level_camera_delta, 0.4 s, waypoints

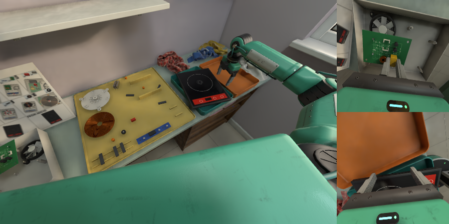R 349 477 576, 0 100 0, 26 0 -96, 100. L -657 448 57, 0 100 0, 68 0 -73, 17. Base. Camera 1362, 0 83 55, 100 0 0

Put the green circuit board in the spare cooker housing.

R500500500500500500500 L441526470500499500483 B500500500
